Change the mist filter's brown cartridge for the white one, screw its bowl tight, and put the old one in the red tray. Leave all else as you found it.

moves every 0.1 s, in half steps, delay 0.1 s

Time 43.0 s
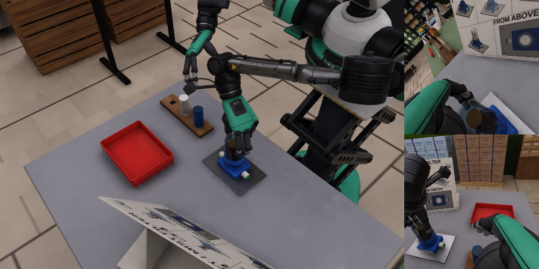C548 R502652453537577447418500443096t515488623i521606624m504606625r487607622l472604602e531629573 L518670401500600500457500590048t515487624i523423626m506424626r490457556l478458551e582608389

Lt500501500i500499500m500499500
Lt500501500i500499500m500499500
Lt500502500i500498500m500499500
L500498500t500506499i500493499m500493499r500502503l501502502
Lt501509500i500486499m501486499r500501503l500501502
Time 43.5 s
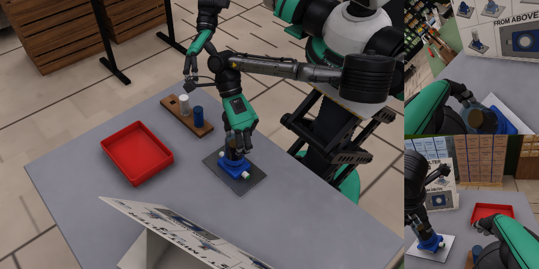C548 R502652453537577447418500443096t515488623i521606624m504606625r487607622l472604602e531629573 L518669401500600500457500590055t514489625i523420626m506420626r490457556l478458551e583607389

Li500489500m501487499r500502507l500501504
Li500496500m501495499r500500504l500501503
Lt500501500r500501503l501503504
Lt500499500m500502500r500500502l501502503
L500502500500508500500l501501504
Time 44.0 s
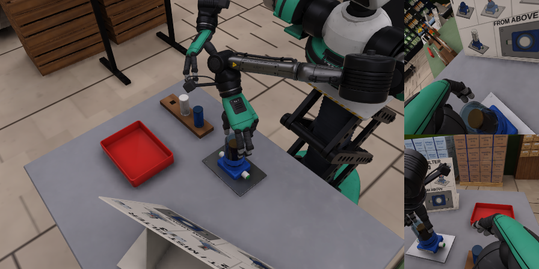C548 R502652453537577447418500443096t515488623i521606624m504606625r487607622l472604602e531629573 L518669401500600500457500590075t515498624i523409626m507408625r490459562l478460556e583607389

L499508502500524500500r500500502
L499510502500548500500r500500502
L500506500500574500500e536478465
L501500498500590500500r500501501
L503498497500596500500
